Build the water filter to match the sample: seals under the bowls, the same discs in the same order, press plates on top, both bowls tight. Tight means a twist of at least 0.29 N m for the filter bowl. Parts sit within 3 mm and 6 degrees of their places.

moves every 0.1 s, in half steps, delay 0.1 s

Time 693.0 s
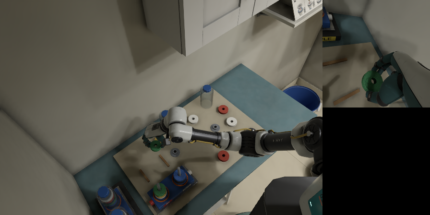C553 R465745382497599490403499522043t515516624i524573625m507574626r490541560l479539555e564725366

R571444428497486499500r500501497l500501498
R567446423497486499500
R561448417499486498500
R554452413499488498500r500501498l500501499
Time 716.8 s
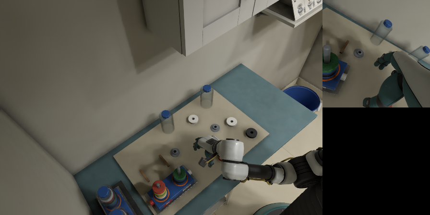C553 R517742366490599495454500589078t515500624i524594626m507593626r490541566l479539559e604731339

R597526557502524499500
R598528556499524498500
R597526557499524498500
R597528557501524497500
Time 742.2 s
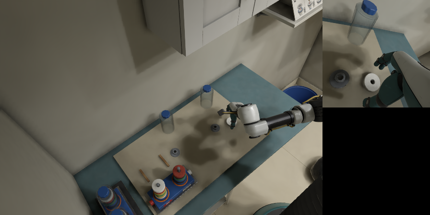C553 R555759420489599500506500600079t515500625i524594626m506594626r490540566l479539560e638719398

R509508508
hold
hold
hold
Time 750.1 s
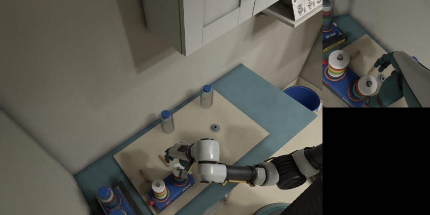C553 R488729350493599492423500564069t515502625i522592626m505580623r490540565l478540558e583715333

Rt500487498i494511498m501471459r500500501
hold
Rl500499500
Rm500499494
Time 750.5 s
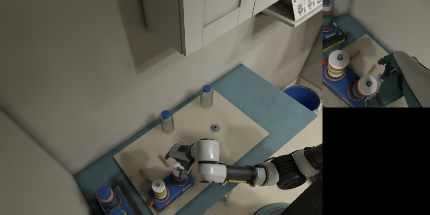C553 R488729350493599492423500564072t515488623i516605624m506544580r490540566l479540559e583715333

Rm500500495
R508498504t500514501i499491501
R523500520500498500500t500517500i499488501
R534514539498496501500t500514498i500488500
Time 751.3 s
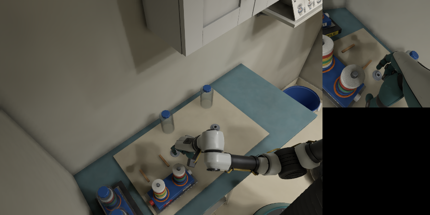C553 R494739363492599490420500561040t515509618i515584620m506544574r490540566l479539559e590722343

R495572561497492503500i500497493
R488572561497492503500t500504499i500497500m500500499
R479570559497494503500t500500499i500499497m500500501
R471568554497494503500t500502499i500499500m500500499
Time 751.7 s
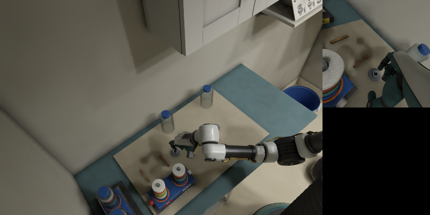C553 R491755376492599487417501556034t515513612i515581614m506544574r490540566l479539559e594724356

R462556544t500505497i501496499m500500497r500500497l500501498
R463538529499498504500l501500497
R478516511501498504500t500498501i500501500m500500501r500500501l500500501
Rt500499501i500500499m500500501r500500501l500500501
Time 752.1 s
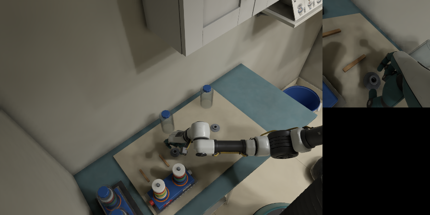C553 R484767385491598485416501554028t515518610i516577613m506544571r490540563l479539557e588719360

Rt500500501i500499499m500500498r500501498l500501498
Rt500502500r500500497l501501497
R501496497500500500500t500497498i499503498m500500502r500500502l500500501
R500508500r500500502l500500502
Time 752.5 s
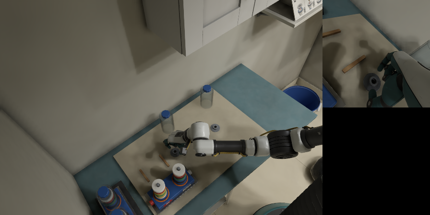C553 R484767385491598486415500553029t515517611i516577612m506544570r490540562l479540556e588719360

R500522500t500497499r500500502
R501528497i500501500r500500501l500500501
R501520497
R502508499r500500501
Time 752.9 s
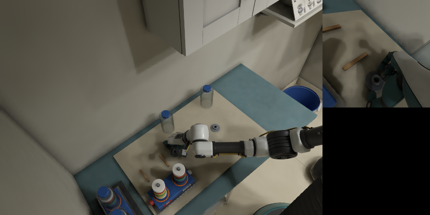C553 R483772385491598485415500553034t515513609i515581610m506544574r490540565l478540559e587718360

R504502499
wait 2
Rt501505497i501495497
hold
Rt501505498
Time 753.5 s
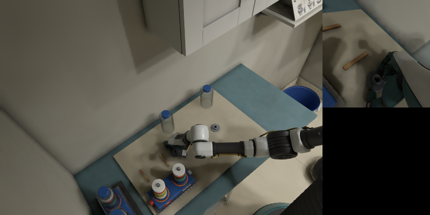C553 R483772385491598485415500553032t516514608i515579610m506544574r490540566l478540559e587718360

Rt500505500i500495500
hold
Ri500495500
Rt500500499i500498499
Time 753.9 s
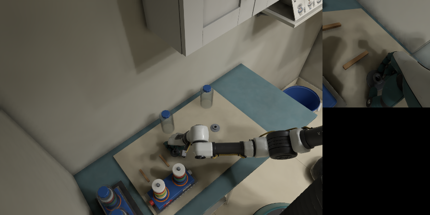C553 R483773385491598485415500553024t516520607i516574608m506544574r490540566l478540559e587718360

Rt500503499i501496498m500500497r500500497l501500498
R502490499
R501482497t500505499m500500497r500500497l501500497
R501458497m500500497r500500497
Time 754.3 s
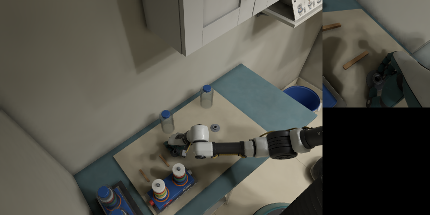C553 R483772385491598485415500553024t516519607i517573607m506544571r490540563l479540557e587718360

R501430497m500500497r500500497l500500498
R501404497500502500500i500496499m500500497r500500497l500500498
R502396493500504500500
R497394484500506500500m500500497r500501498l500501498
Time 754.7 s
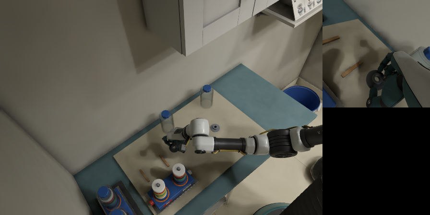C553 R483757385490598486416500554024t516520607i516573607m506544568r490540560l479540555e587718361

R493396471
R485408448500504500500
R478426427499506498500t501504499m500501499r499501499l500501499
R473444412499506498500
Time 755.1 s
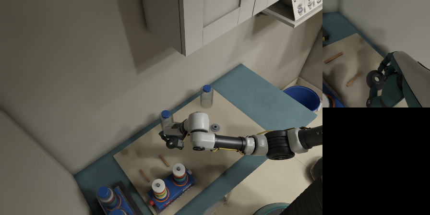C553 R481738377490598486418500557024t516520607i516573608m506544565r490541559l478541553e583715358

R471460404500506500500
R469472399500506500500
R471478398500506500500
R471484400
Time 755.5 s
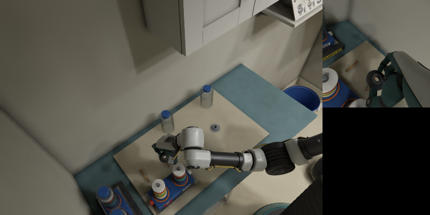C553 R474731357490598486421500561025t517520607i516573608m506545565r490542558l478541552e576709343

R469490401500504500500
R473502410500504500500
R478516427501504502500
R490518457
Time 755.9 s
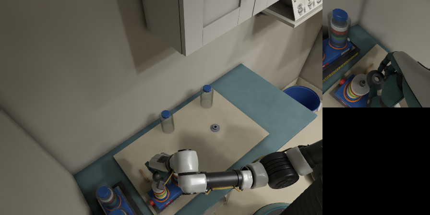C553 R468730337490599486423501563025t517520607i516573608m506545565r490542558l478541552e572702329

R499506484
R501498497500500500500
R502496499
hold
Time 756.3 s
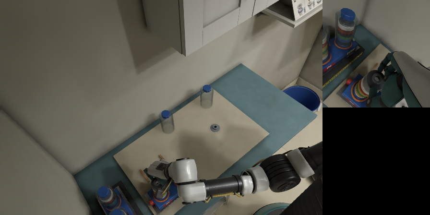C553 R467733334489599487423500564025t517520607i516573608m506545565r490542558l478541552e571700326

R503498497
R503506497
R503516497
R503522497
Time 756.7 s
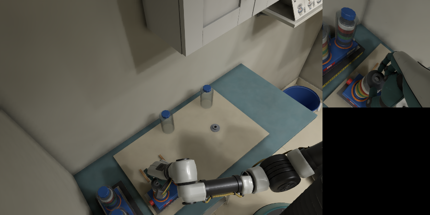C553 R467734334489598487423500564025t517520607i516573608m506545565r490542558l478541552e571700326

R504520499
R504510499
hold
R501498497
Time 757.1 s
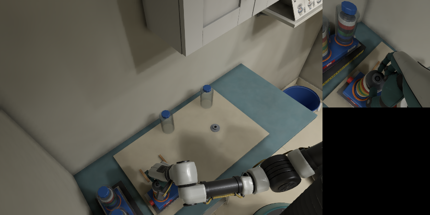C553 R467738334489598487423500564025t517520607i516573608m506545565r490542558l478541552e572701326

hold
hold
Rr500501499
Rt500501500i500499500
Rt500499500i500501500r500499500
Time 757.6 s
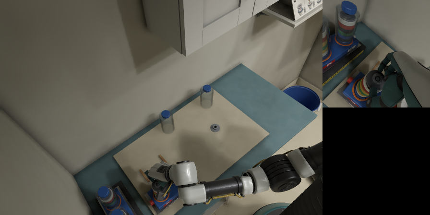C553 R467738334489598487423500564025t517520607i516573608m506545565r490542557l478541552e572701326

R503490497t500497500i500503500r500499501
R504458499502502499500t499495501i499505501
R508426504502508499500t499494503i499506503m500499504r500500502l500499502
R526420527502512499500t499496502m500499506l501497503
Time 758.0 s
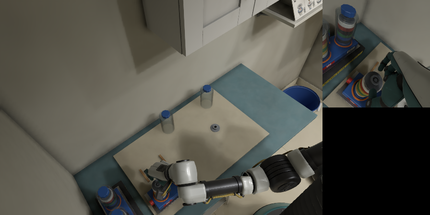C553 R467733334489599487424500565030t516516607i516577608m506545565r490541558l478541552e571700326

R548442551503516497500m500499507r500499506l501498503
R565482571503518497500m500500505l500500502
R570512580503520497500m500500503r500500504l500500502
R574534583503522495500m500500502r500500502
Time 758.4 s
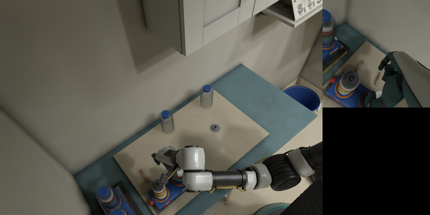C553 R477724346489599490432500573034t516513609i515580611m506544573r490540564l478540556e574704328

R573538581504522494500r500500502l500500502
R572542577504522494500
R569544576503524495500l501500502
R570546578503524495500
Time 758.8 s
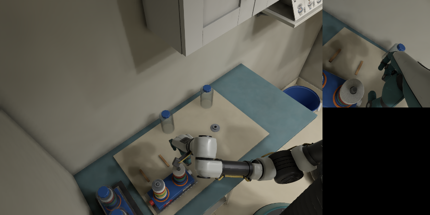C553 R492733363491599494445500583034t516513609i515580611m506543574r490540566l478539558e583716337

R570546578504524494500
R567546577503524495500l500500501
R567546577503524495500
R570546578503524495500
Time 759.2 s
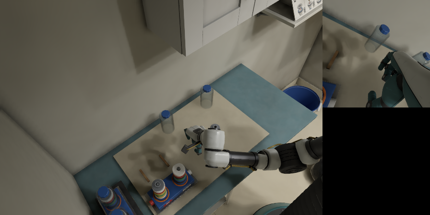C553 R506744380493600497461500592034t516513609i515580611m506543574r490540566l479539559e592724349

R569546576503522495500
R567546575502522493500
R567548575502522493500
R567548577501520496500
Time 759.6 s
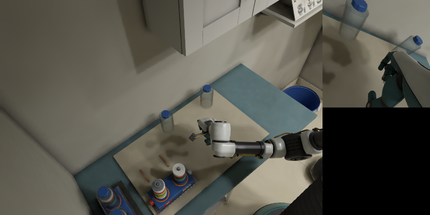C553 R520754397497600499476500597034t516513609i515580611m506543574r490540566l478539560e603728362

R567546575501518497500
R561542570501516497500
R553538560501514496500
R532520534
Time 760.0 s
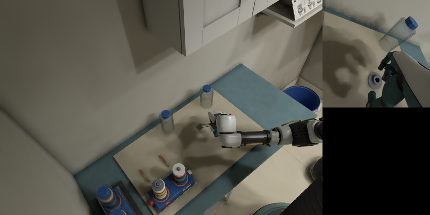C553 R533765413499600500489500599034t516513609i515580611m506543574r490540566l478539560e615728375

R511504509
hold
hold
hold
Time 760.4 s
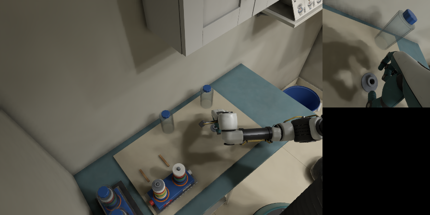C553 R536767416500600500491500600034t516513609i515580611m506543574r490540566l478539560e618727379

hold
R499498498
hold
R499496498
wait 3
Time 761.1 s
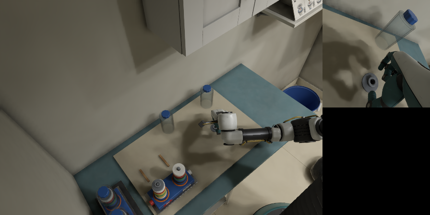C553 R535767416500600500491500600034t516513609i515580611m506543574r490540566l478539560e617727379

R501512497
R503526497
R503528497
R501520497
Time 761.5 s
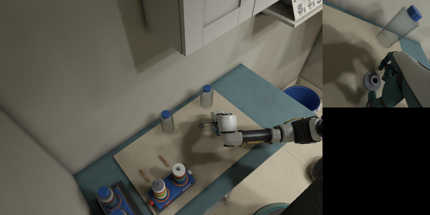C553 R536771416500600500491500600034t516513609i515580611m506543574r490540566l478539560e618728378

hold
hold
hold
Rt501505498i501495498
Rt501506497
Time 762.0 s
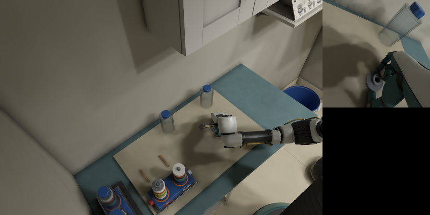C553 R536772416500600500491500600034t516513609i515580610m506543574r490540566l478539560e618728377

hold
Rt500503499i500496499
Rt500504500i501495500
Rt500504500i501495500
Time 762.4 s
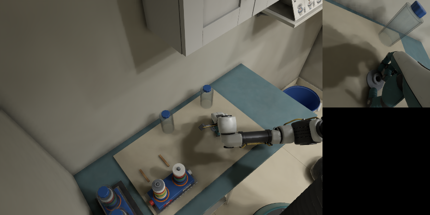C553 R535773416500600500491500600026t517519606i516575608m506543574r490540566l478539560e618728377

Rt500499500i500499499
Rt500502499i500497498m500500499r500500499l500500499
R499494498t500503499i501496498m500500497r500500497l501500497
R499488498t500505499
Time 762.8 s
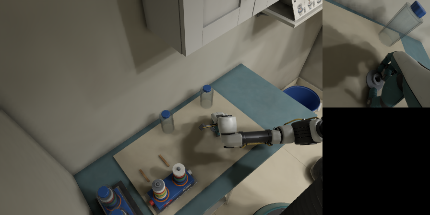C553 R536773416500600500491500600025t517518607i516573608m506543574r490540566l478539560e618728377

R498468494t500504499m500500497r500500497l501501497
R494444489m500500497r500500497l501500498
R481430473i500495499m500500497l500500498
R464436447m500500497r500500497l500500498
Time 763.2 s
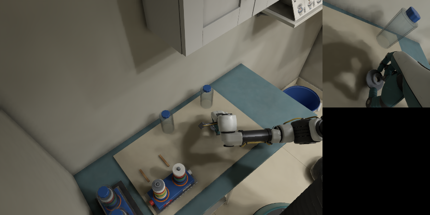C553 R535767415500600500491500600025t517519607i517573608m506544570r490540562l479540556e617728378

R448444426
R444450419m500500497r500501498l500501498
R442452418
R444456419
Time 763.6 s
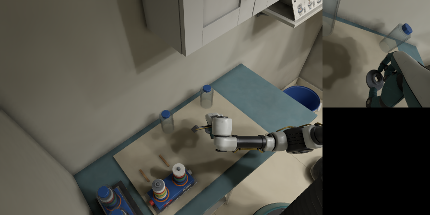C553 R526755402500600500491500600024t517519607i516573608m506544567r490540559l479540554e605728366

R445456421m500501499r500501499l500501499
R445456421
R444456419
R444456419r500501499
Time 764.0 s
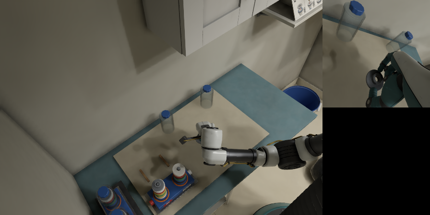C553 R513746385500600500491500600025t517519607i516573608m506544565r490541558l478541552e591723350

R444456419
R446456419
R446458419
R444460419
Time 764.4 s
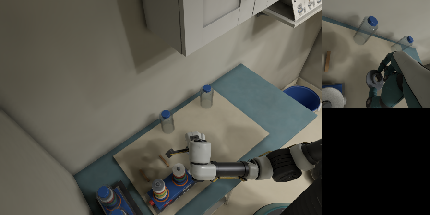C553 R501738368501600500491500600025t517519607i516573608m506545565r490542557l478541552e580713337

R447470423
R455488435
R470498455
R489498478
